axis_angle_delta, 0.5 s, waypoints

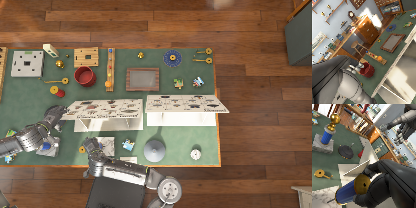R 433 78 1065, 4 2 -100, 55 83 4, 35, tips 12 15 104, 20 62 105, 5 62 105, -9 36 47, -18 35 43. L 516 218 1158, 0 0 -100, -100 0 0, 81, tips 13 10 103, 18 -89 104, 3 -90 105, -11 -90 102, -24 -88 86. Base. Camera 510 -218 2115, 19 5 -98, 26 -97 0

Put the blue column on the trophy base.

right position: -0.1 0.0 -8.8; rotation: -0.52 0.85 0.02 0.9; gripper: 2.0; thumb: 0.2 2.4 -0.6; index: -0.2 -1.4 -0.3; middle: 0.0 -1.3 -0.4; ring: 0.1 -0.1 0.1; little: 0.1 -0.1 0.1
left position: 0.0 0.0 0.0; rotation: 0.88 -0.45 -0.15 0.1
base: 0.0 0.0 0.0
